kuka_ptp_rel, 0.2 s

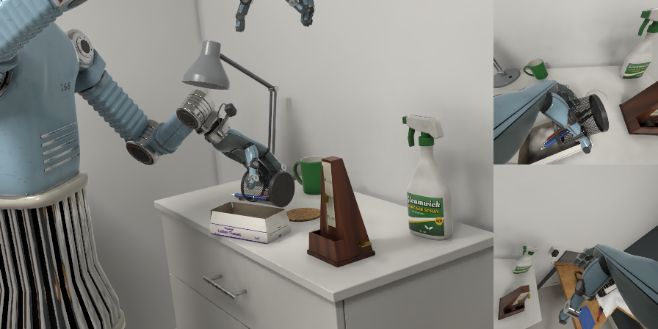R joints 111 46 -70 91 -111 84 -110, 599 4 510, 0 0 -100, 100 0 0, 108, tips 16 23 126, 25 155 127, 7 155 127, -11 156 122, -28 156 103. L joints 19 31 -24 120 3 -101 110, 498 201 126, 29 -49 -82, -45 -83 33, 84, tips 18 -30 126, 26 -132 130, 7 -130 130, -11 -129 124, -28 -156 103. Torso joints 450. Camera 936 -1377 571, -28 93 -23, 96 27 -10

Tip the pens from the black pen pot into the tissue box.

L: PTP_REL {A1 -2.64, A2 1.31, A3 -1.88, A4 2.20, A5 -3.98, A6 3.90, A7 0.50}
L: GRIP(69.1)
